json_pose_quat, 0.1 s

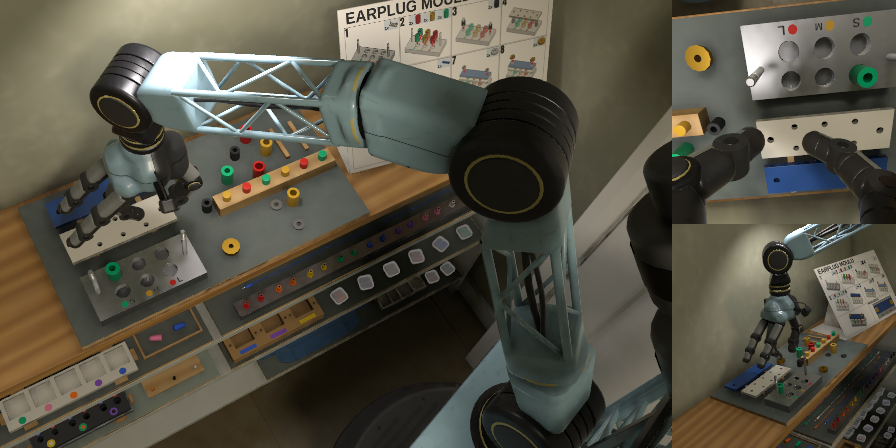R 701 182 116, 0 1 -100, 43 90 1, 32, tips 0 -29 176, 30 125 157, 0 26 178, -30 124 157. Camera 187 508 1108, 25 -44 -86, -74 -66 12
{"arm": {"position": [0.701, 0.182, 0.116], "rotation": [0.000, 0.218, 0.976, 0.003], "gripper": 0.032, "thumb": [0.000, -0.029, 0.176], "index": [0.030, 0.125, 0.157], "middle": [0.000, 0.026, 0.178], "ring": [-0.030, 0.124, 0.157]}}

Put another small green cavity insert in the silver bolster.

{"arm": {"position": [0.704, 0.144, 0.113], "rotation": [0.000, 0.167, 0.986, -0.001], "middle": [0.000, 0.027, 0.178]}}
